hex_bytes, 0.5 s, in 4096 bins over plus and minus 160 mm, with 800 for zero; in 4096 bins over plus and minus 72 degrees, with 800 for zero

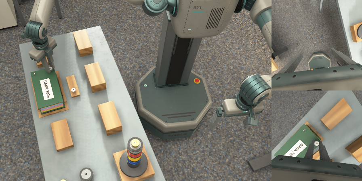R -391 1106 843, 0 100 0, 52 0 86, 20. L 399 960 472, 0 100 0, -99 0 -12, 128. Base. Camera 1986, 3 84 54, 100 -4 0

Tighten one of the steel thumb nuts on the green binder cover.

7FF7FF801801801E56FF3800800800800800800000800800800
